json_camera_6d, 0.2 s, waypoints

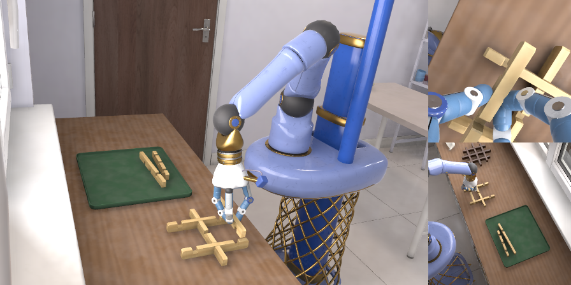R 44 189 1046, 4 96 27, -92 14 -36, 7, tips 0 -16 146, 6 7 143, -6 7 143. Base. Camera 1436, 10 -91 -40
{"arm": {"position": [0.044, 0.189, 1.046], "rotation": [0.384, 0.233, -0.893, -0.922, 0.138, -0.361], "gripper": 0.007, "thumb": [0.000, -0.016, 0.146], "index": [0.006, 0.007, 0.143], "middle": [-0.006, 0.007, 0.143]}, "base": [0.000, 0.000, 0.000]}

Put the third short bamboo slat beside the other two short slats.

{"arm": {"position": [0.044, 0.205, 1.050], "rotation": [0.386, 0.228, -0.894, -0.922, 0.138, -0.362], "gripper": 0.000, "thumb": [0.000, -0.004, 0.140], "index": [-0.001, -0.001, 0.138], "middle": [0.001, -0.001, 0.138]}, "base": [0.000, 0.000, 0.000]}
